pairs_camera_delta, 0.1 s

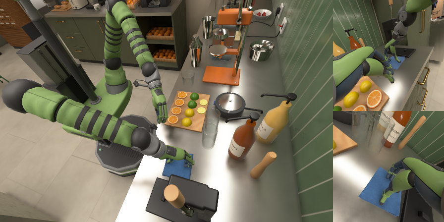R 45 228 702, 13 62 77, 98 4 -20, 62, tips 15 2 145, 23 79 144, 6 80 144. L -34 44 772, 4 92 40, -50 -33 80, 5, tips 15 -31 146, 23 -51 144, 6 -51 144. Camera 707, -14 -62 -77

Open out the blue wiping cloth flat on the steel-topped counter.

R: position x=-3 y=+0 z=+3 grip=-1 thumb thumb_x=+0 thumb_y=+0 thumb_z=+0 index index_x=+0 index_y=+1 index_z=+0 middle middle_x=+0 middle_y=+0 middle_z=+0 | L: grip=-1 thumb thumb_x=+0 thumb_y=+0 thumb_z=+0 index index_x=+0 index_y=+0 index_z=+1 middle middle_x=+0 middle_y=+0 middle_z=+0
